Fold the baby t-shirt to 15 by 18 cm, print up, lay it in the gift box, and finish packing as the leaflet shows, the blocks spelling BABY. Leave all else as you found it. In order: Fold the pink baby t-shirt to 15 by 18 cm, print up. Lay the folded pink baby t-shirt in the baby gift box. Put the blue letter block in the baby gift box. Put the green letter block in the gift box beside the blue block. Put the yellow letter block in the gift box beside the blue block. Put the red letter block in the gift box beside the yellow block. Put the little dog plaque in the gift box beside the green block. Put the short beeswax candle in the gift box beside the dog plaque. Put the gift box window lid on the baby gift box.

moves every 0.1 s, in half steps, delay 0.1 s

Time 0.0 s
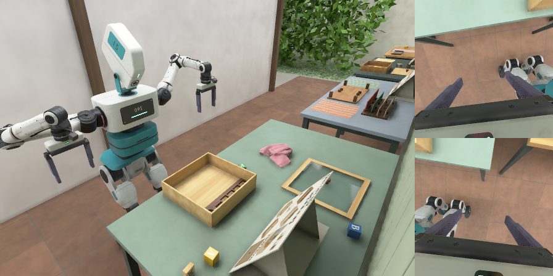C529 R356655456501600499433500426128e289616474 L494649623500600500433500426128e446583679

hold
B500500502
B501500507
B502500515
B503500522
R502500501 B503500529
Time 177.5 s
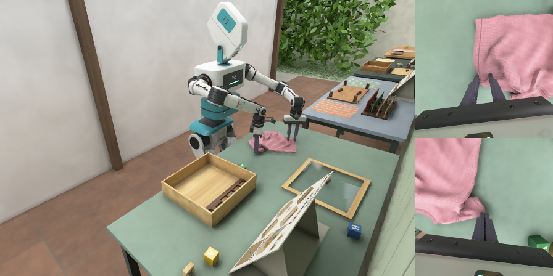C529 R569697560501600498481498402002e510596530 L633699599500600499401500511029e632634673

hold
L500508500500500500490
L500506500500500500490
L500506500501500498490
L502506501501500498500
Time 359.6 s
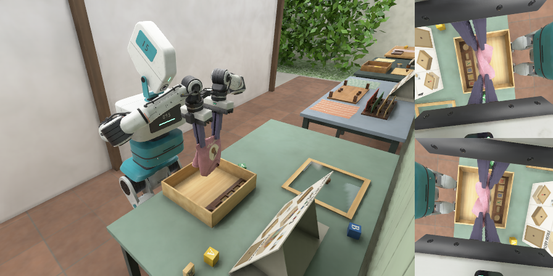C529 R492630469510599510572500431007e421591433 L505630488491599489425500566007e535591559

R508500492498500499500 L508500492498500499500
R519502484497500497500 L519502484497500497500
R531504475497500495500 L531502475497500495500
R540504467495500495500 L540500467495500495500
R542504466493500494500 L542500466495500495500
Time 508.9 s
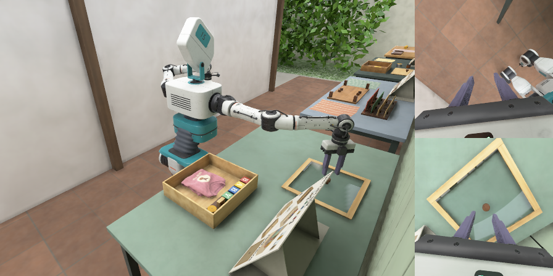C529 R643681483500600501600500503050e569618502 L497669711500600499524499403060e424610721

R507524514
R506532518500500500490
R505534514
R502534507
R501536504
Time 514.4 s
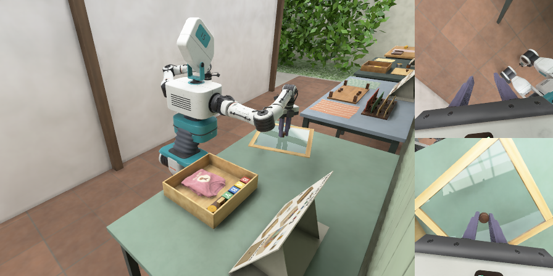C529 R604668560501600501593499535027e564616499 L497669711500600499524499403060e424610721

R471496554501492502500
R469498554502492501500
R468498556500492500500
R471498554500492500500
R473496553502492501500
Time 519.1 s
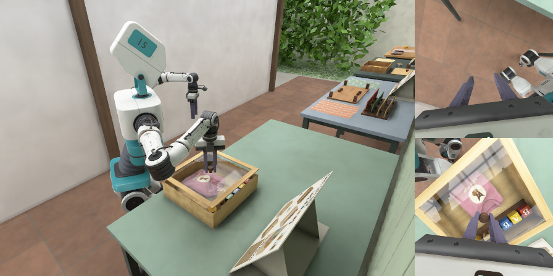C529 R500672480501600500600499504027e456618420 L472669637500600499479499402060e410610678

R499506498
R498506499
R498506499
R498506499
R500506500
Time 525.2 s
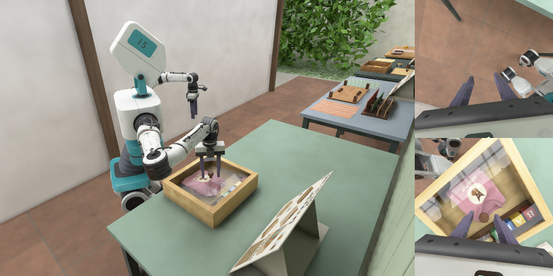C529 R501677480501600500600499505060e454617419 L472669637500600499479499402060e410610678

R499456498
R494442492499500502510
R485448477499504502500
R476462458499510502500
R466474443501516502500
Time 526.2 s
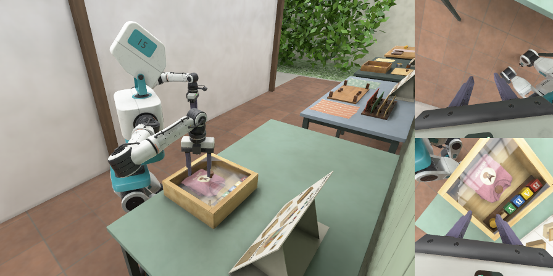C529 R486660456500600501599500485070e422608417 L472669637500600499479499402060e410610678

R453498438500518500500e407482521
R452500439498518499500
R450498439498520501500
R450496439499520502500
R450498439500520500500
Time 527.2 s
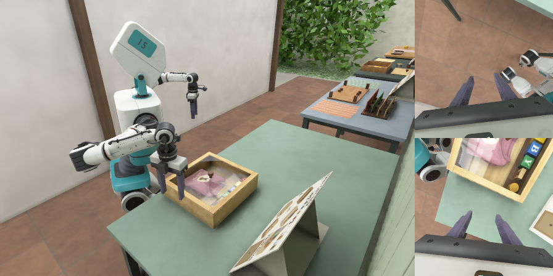C529 R463660427501600502589500454070e390615427 L472669637500600499479499402060e410610678

hold
hold
hold
hold
hold
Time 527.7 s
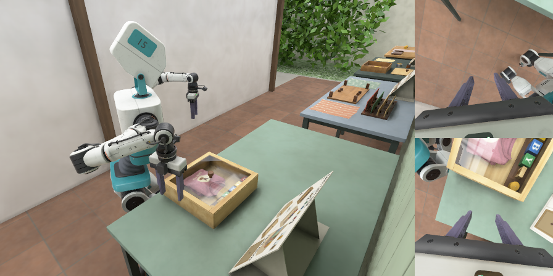C529 R463660427500600501589500454070e390615427 L472669637500600499479499402060e410610678

hold
hold
hold
hold
hold
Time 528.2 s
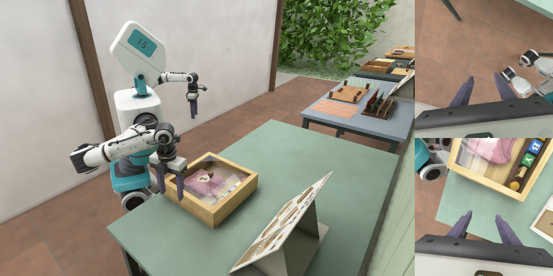C529 R463660427500600501589500454070e390615427 L472669637500600499479499402060e410610678

done
